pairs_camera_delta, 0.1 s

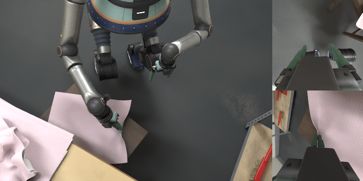R -78 171 1183, 34 48 81, -93 6 36, 2. L 113 -66 1245, -11 40 91, -95 21 -21, 80. Camera 1629, 11 -40 -91

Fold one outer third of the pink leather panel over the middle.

R: position x=+0 y=+0 z=+0 rotation rx=+0.1 ry=-0.1 rz=+0.0 grip=+4
